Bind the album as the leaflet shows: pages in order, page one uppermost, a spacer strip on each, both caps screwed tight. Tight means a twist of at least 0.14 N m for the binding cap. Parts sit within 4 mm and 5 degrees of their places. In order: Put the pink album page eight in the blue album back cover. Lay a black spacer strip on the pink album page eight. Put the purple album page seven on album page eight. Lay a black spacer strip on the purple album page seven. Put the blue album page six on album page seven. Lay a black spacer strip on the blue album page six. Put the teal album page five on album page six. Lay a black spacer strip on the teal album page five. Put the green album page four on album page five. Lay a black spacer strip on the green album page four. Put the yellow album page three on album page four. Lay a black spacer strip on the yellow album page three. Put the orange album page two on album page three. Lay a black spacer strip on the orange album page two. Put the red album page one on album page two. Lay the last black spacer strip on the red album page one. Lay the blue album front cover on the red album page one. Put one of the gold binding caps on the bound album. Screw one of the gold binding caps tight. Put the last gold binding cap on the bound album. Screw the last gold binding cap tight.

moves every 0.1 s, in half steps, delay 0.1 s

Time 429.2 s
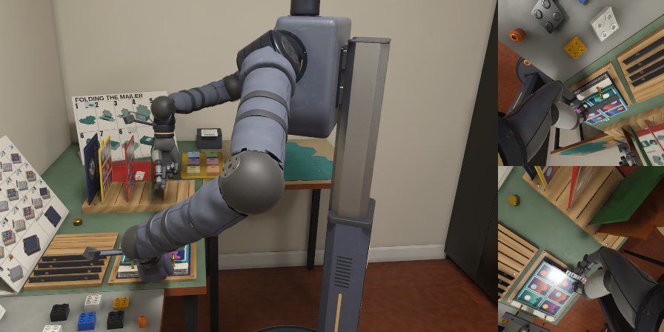C520 R435621535509567426491574566017t515531625i524562626m506563625r490540566l479539560e486564614 L443639468488514598488402513000t515460624i516446625m506455563r490457556l478458551e502559391

hold
R496482505505492506500t500502500i500499500m500498501e491480506 L503506500500500503500
R494464511512482514500t500505499i499497499m500499500l500500499 L506514499499500504500
R491446518519472522500t500501500i500499500m500498500l500501500 L506514499
R488432523522466527500 L502510501
R486424525523462530500 L499506502
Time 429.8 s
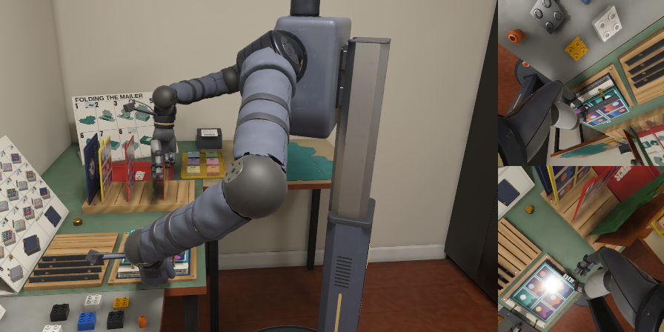C520 R434612538511575435472565571013t515533624i524561625m506562625r490540566l478539559e483557616 L444641468488514598490401513000t515460624i516446625m506455563r490457556l478458551e503561391

R489426524523462530500 L498504499
R490432527524462528500l500499500e494440521 L500504497
R492440531524460528500 L501502498
R488452539521460526500 L504502501
R488466543520458523500 L503504502
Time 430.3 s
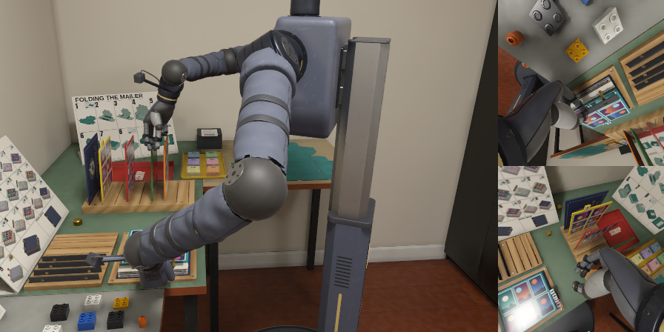C520 R430594547508590458432536564014t515532625i524561626m506561625r490540566l478539560e482542622 L444642467488514598490401513000t515460624i516446625m506455563r490457556l478458551e503562392

R484478551522458521500 L500506503
R485488556521458518500 L499506502
R484496561520456517500e537478540 L499506502
R482504564519456514500e540482540 L500504500
R483510570519456514500e546486542
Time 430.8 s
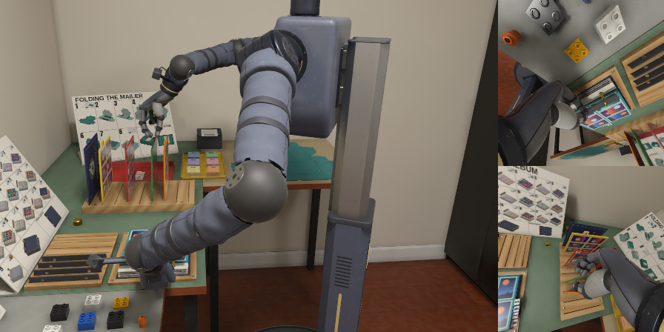C520 R426590563504598479407511534014t515532625i524561626m506561625r490540566l478539560e489535632 L444644468488514598490401513000t515460624i516446625m506455563r490457556l478458551e504563393

R484514571519456514500
R486514569518456513500 L500500500
R486512565518460513500
R490510550514468511500
R493506532510478507500
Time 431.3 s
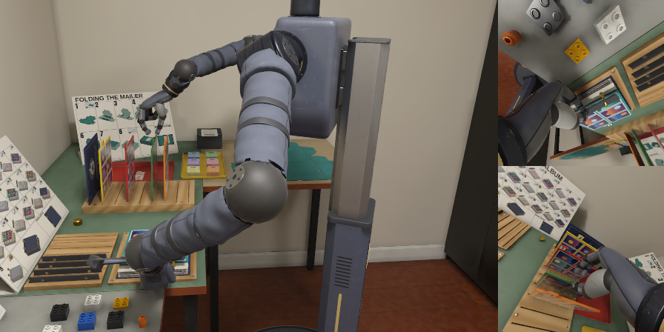C520 R421594582496600497400496495014t515532625i524561626m506561625r490540566l478539560e502532642 L444644468488514598490401513000t515460624i516446625m506455563r490457556l478458551e504563393

R497504518505490504500
hold
hold
R500500500
R500504500 L500500500
R500520500 L498502499497500500500
